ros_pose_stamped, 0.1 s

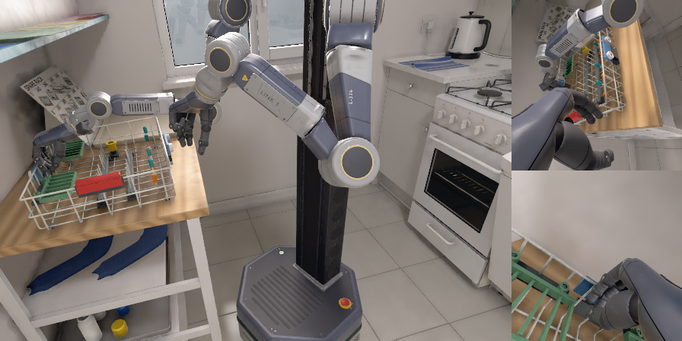R 641 -379 919, 34 -12 -93, 88 -32 36, 0, tips 15 37 125, 21 54 125, 4 47 122, -12 50 119, -28 58 110. L 361 10 1026, 26 1 -96, -6 100 0, 47, tips 15 -16 125, 24 -77 125, 6 -77 125, -10 -40 66, -21 -39 60. Base. Camera 648 627 1328, -52 -69 -50, -78 62 -6
right_pose: {position: {x: 0.6414, y: -0.3789, z: 0.9191}, orientation: {x: 0.804, y: 0.565, z: 0.106, w: 0.151}}
right_gripper: {position: 0.0000}
right_thumb: {thumb_x: 0.0147, thumb_y: 0.0373, thumb_z: 0.1249}
right_index: {index_x: 0.0205, index_y: 0.0544, index_z: 0.1251}
right_middle: {middle_x: 0.0045, middle_y: 0.0469, middle_z: 0.1217}
right_ring: {ring_x: -0.0117, ring_y: 0.0497, ring_z: 0.1190}
right_little: {little_x: -0.0279, little_y: 0.0584, little_z: 0.1096}
left_pose: {position: {x: 0.3607, y: 0.0095, z: 1.0256}, orientation: {x: -0.028, y: 0.991, z: 0.002, w: 0.132}}
left_gripper: {position: 0.0467}
left_thumb: {thumb_x: 0.0153, thumb_y: -0.0158, thumb_z: 0.1247}
left_index: {index_x: 0.0238, index_y: -0.0775, index_z: 0.1254}
left_middle: {middle_x: 0.0062, middle_y: -0.0775, middle_z: 0.1253}
left_ring: {ring_x: -0.0096, ring_y: -0.0401, ring_z: 0.0657}
left_little: {little_x: -0.0210, little_y: -0.0393, little_z: 0.0596}
base: {forward: 0.0000, left: 0.0000, turn_left: 0.000}

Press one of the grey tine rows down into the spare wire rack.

right_pose: {position: {x: 0.6583, y: -0.3872, z: 0.9180}, orientation: {x: 0.804, y: 0.566, z: 0.106, w: 0.149}}
right_gripper: {position: 0.0059}
right_thumb: {thumb_x: 0.0144, thumb_y: 0.0375, thumb_z: 0.1242}
right_index: {index_x: 0.0209, index_y: 0.0561, index_z: 0.1259}
right_middle: {middle_x: 0.0035, middle_y: 0.0618, middle_z: 0.1276}
right_ring: {ring_x: -0.0127, ring_y: 0.0597, ring_z: 0.1225}
right_little: {little_x: -0.0278, little_y: 0.0584, little_z: 0.1096}
left_pose: {position: {x: 0.3631, y: 0.0083, z: 1.0248}, orientation: {x: -0.027, y: 0.991, z: 0.003, w: 0.131}}
left_gripper: {position: 0.0465}
left_thumb: {thumb_x: 0.0159, thumb_y: -0.0161, thumb_z: 0.1244}
left_index: {index_x: 0.0240, index_y: -0.0781, index_z: 0.1252}
left_middle: {middle_x: 0.0061, middle_y: -0.0777, middle_z: 0.1252}
left_ring: {ring_x: -0.0097, ring_y: -0.0401, ring_z: 0.0657}
left_little: {little_x: -0.0208, little_y: -0.0393, little_z: 0.0597}
base: {forward: 0.0001, left: -0.0001, turn_left: 0.000}
